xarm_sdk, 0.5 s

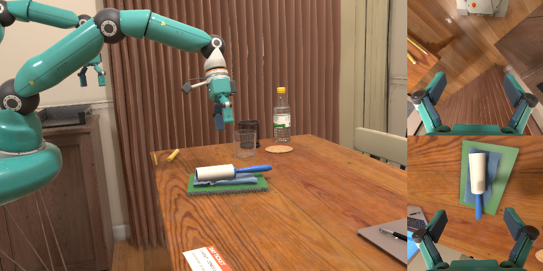R 349 -699 906, -24 -25 -94, 66 67 -34, 96. L 434 -60 1020, 0 0 -100, 0 100 0, 96. Camera -497 -1215 1094, 80 56 -21, 56 -83 -7
right.set_servo_cartesian([348.6, -699.1, 906.0, -159.9, 0.1, 135.5])
right.set_gripper_position(850)
left.set_servo_cartesian([434.4, -60.4, 1019.8, 180.0, -0.1, -180.0])
left.set_gripper_position(850)

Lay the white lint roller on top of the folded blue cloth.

right.set_servo_cartesian([347.7, -698.4, 907.5, -159.9, 0.1, 135.5])
left.set_servo_cartesian([434.4, -60.7, 1019.7, 180.0, 0.0, -180.0])
